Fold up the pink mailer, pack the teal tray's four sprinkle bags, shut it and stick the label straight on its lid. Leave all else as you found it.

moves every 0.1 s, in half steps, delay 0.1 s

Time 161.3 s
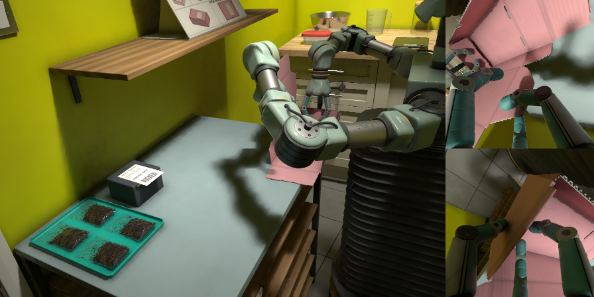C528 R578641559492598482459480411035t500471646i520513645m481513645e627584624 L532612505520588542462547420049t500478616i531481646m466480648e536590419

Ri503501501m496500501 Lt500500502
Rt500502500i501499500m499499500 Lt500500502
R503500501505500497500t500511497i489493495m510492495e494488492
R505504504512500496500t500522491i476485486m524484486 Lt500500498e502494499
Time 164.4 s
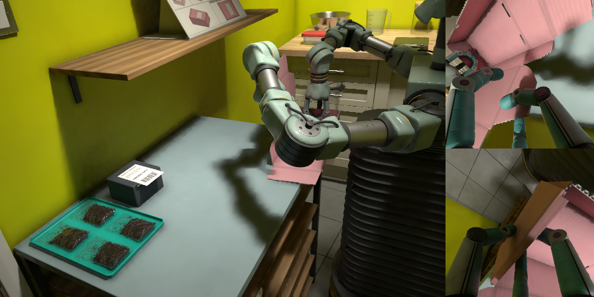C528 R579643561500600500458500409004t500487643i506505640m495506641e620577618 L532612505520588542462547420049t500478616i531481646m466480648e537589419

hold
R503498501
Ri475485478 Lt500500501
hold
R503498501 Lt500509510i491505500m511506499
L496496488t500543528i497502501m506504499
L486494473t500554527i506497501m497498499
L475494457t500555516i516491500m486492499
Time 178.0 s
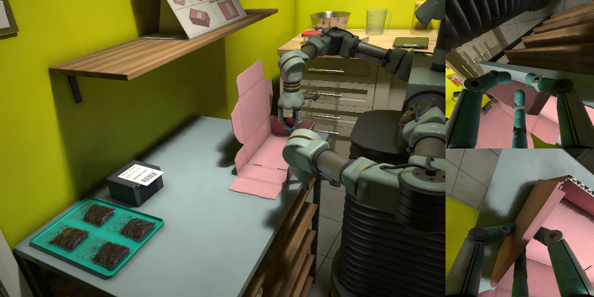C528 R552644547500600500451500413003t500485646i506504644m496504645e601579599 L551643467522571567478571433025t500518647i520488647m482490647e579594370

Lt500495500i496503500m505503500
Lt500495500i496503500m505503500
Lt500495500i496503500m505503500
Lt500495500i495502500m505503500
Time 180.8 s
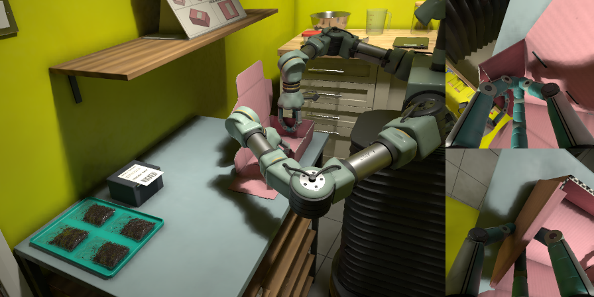C528 R552644547500600500451500413003t500485646i506504644m496504645e600579599 L537642498551571548449570451000t500505647i506496646m495496647e541617410

L509498504
hold
hold
L492496493500494500500
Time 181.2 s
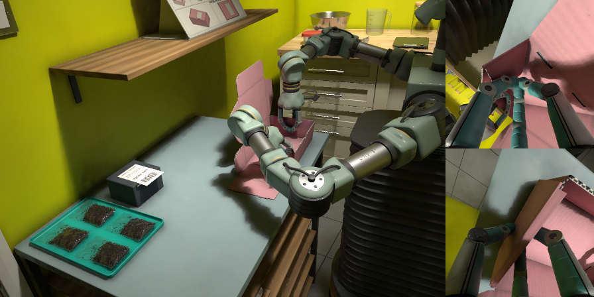C528 R552644547500600500451500413003t500485646i506504644m496504645e600579599 L538642498551571548448570451000t500505647i506496646m495496647e541617411

L481496481500488500500
Rt500520489 L466498466500480500500
L459498456501472502500
L453496450501466502500
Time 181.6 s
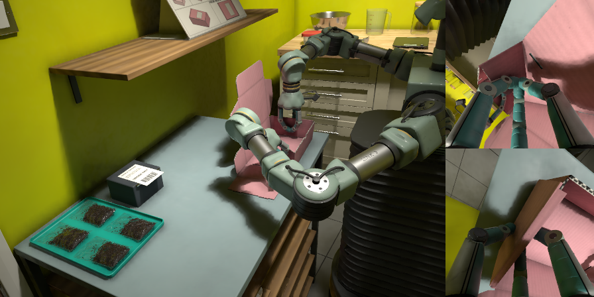C528 R552644547500600500451500413003t500485646i506504644m496504645e600579599 L533642494546571553454570446000t500505647i506496646m495496647e543617406

L454494447500464500500
L455496449500468500500
L456498451500472500500
L449498455500482500500
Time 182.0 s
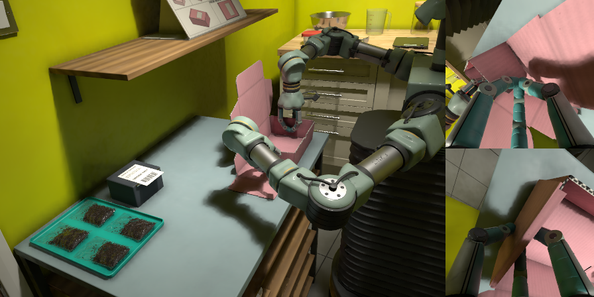C528 R552644547500600500451500413003t500485646i506504644m496504645e601579599 L524642484534571562466571438000t500505647i506496646m495496647e549615397

L440498459
L431498468
L427500477
L428500493498502501500
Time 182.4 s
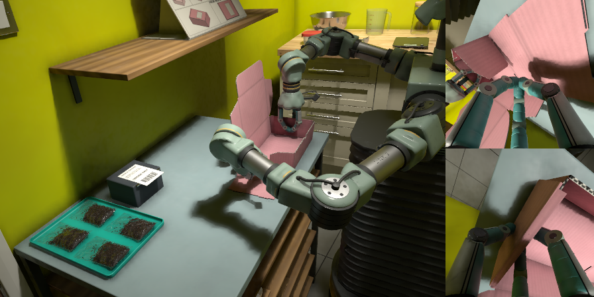C528 R552644547500600500451500413003t500485646i506504644m496504645e600579599 L511642478532571563469571437000t500505647i506496646m495496647e547614399

L432500509499506503500
L432498525499512503500
L430498535500516500500
L434496537500518500500
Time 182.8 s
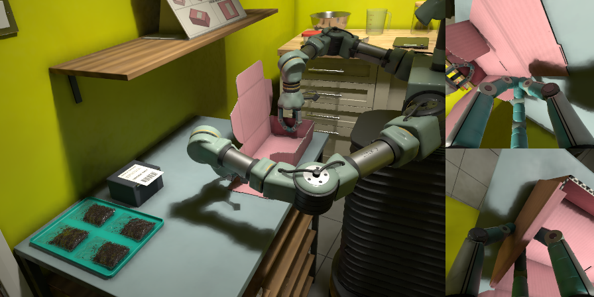C528 R552644547500600500451500413003t500485646i506504644m496504645e600579599 L500642480535571562465571439000t500505647i506496646m495496647e542613408

L444498539498516501500
L464500548
L486504559
L506506558
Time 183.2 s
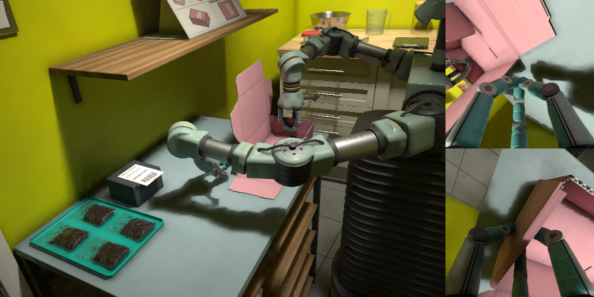C528 R552644547500600500451500413003t500485646i506504644m496504645e601579599 L490643488540571558460571442000t500505647i506496646m495496647e533607427

L515504549
L513500529
hold
hold
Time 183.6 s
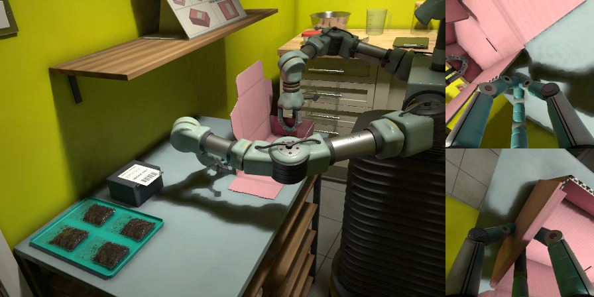C528 R552644547500600500451500413003t500485646i506504644m496504645e600579599 L492644495540571558460570441000t500505647i506496646m495496647e532609432

L505498502
hold
hold
L512496496
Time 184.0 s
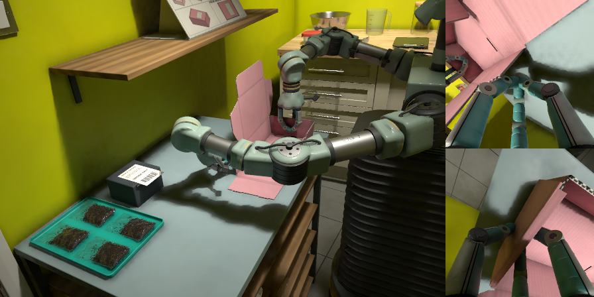C528 R552644547500600500451500413003t500485646i506504644m496504645e600579599 L492644496540571558460570441000t500505647i506496646m495496647e532609432

L520496491
L533496480500498500500
L540498472500496500500
L547496469500494500500
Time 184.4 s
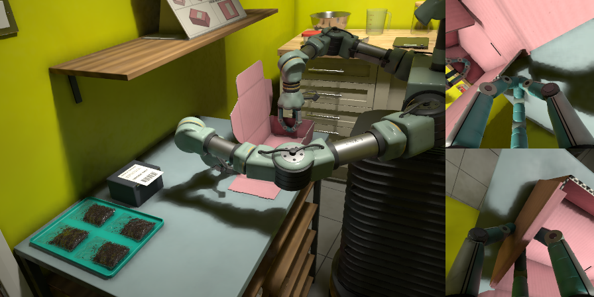C528 R552644547500600500451500413003t500485646i506504644m496504645e600579599 L495644493539571558460570441000t500505647i506496646m495496647e533610427

L551494473500492500500
L556490482500492500500
L560490489502492499500
L560490498502492499500
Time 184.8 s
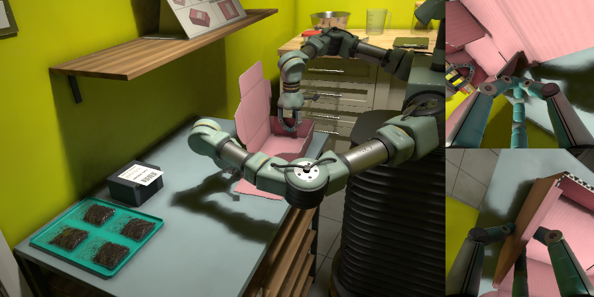C528 R552644547500600500451500413003t500485646i506504644m496505645e600579599 L504643489536571560463570439000t500505647i506496646m495496647e538614414

L559490505502490499500
L558492515500490500500
L555496523500490500500
L551496532500482500500
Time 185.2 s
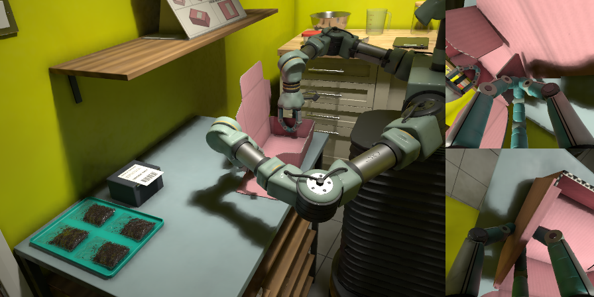C528 R552644547500600500452500413003t500485646i506504644m496505645e600579599 L515642490532571563467570437000t500505647i506496646m495496647e544617405

L546496539500472500500
L539496543500464500500i476515480
L531496547500462500500
L522498550502462499500
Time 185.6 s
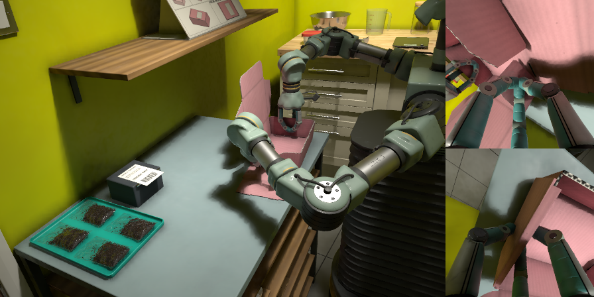C528 R552644547500600500452500413003t500485646i506504644m496505645e600579599 L521642497521571567478570432000t500505647i506496646m495496647e546619402

L515498549502466499500
L507498544502478499500
L504498537
hold
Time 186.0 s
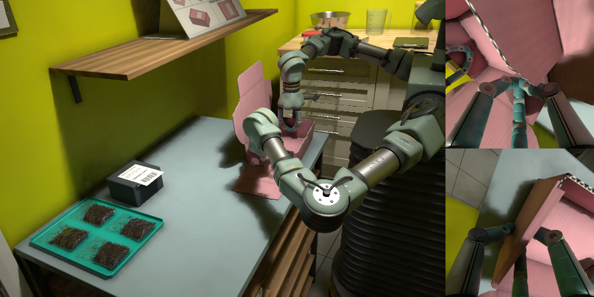C528 R552644547500600500451500413003t500485646i506504644m496504645e600579599 L523642506508571570491571430000t500505647i506496646m495496647e546621404

L501498511
hold
hold
L505498504494492501500
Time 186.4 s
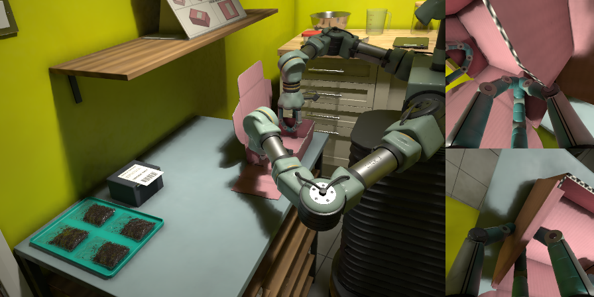C528 R552644547500600500451500413003t500485646i506504644m496504645e600579599 L523642507508571570492571430000t500505647i506496646m495496647e545622405

L506498508489484501500
L508500511488480502500
L508500511487478500500
L506500515485474501500
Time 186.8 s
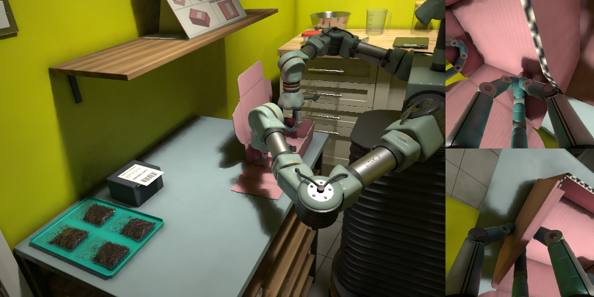C528 R552644547500600500451500413003t500485646i506504644m496504645e600579599 L524642508500575566499566425000t500505647i506496646m495496647e544620407

L500498518484468499500
L498496522488468499500
L496496518493470499500
L498496513496480500500
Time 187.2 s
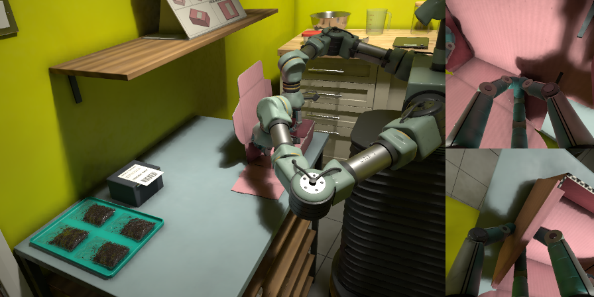C528 R552644547500600500451500413003t500485646i506504644m496504645e600579599 L523642511489580559514560421000t500505647i506496646m495496647e540619412

hold
hold
hold
L503498494503514501500
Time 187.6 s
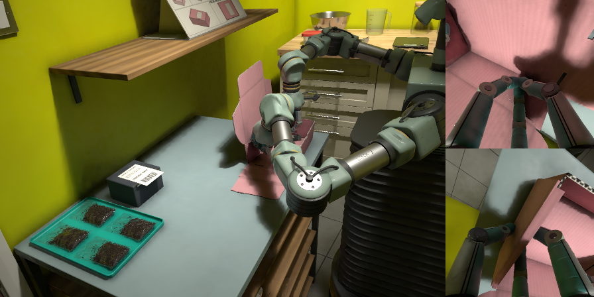C528 R552644547500600500451500413003t500485646i506504644m496504645e600579598 L523642512486581557518559421000t500505647i506496646m495496647e540619413

L506498486505526502500
L507498478507534501500
L507498478509534500500
L506498477509534500500
